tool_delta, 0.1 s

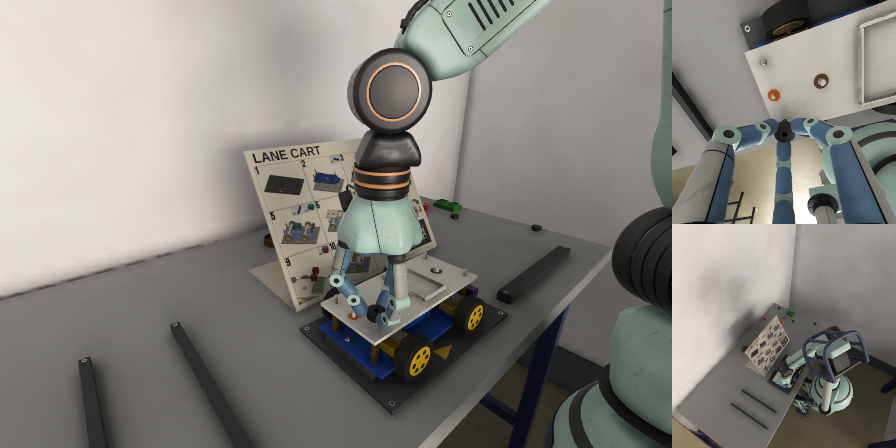R 49 250 349, 0 100 0, 99 0 -12, 19, tips 0 -16 147, 15 9 147, -16 9 146. Base. Camera 360, 0 37 93, 100 0 0

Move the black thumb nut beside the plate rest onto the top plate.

R500500505500500500486t500510495i487491493m513492493
